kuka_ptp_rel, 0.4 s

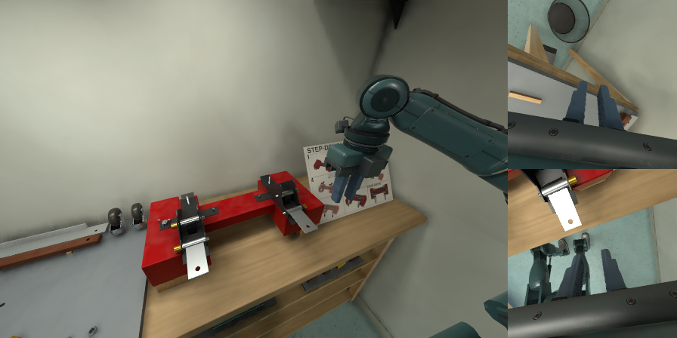R joints 91 69 -63 121 105 -113 55, 350 -298 271, 1 0 -100, 0 -100 0, 26. L joints 69 101 -86 72 98 -50 91, 334 744 98, 37 22 -90, 78 46 43, 17. Torso joints 428. Base. Head -15 31. Camera 116 -23 519, 83 -23 -52, -27 -96 0

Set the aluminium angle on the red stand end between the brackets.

R: PTP_REL {A1 0.08, A2 -0.10, A3 0.03, A4 0.10, A5 0.08, A6 -0.06, A7 0.22}
L: PTP_REL {A1 0.01, A2 -0.03, A3 -0.11, A4 -0.19, A5 0.23, A6 0.08, A7 -0.23}
SET_base({forward 22.8, left -41.9, turn_left -12.22})
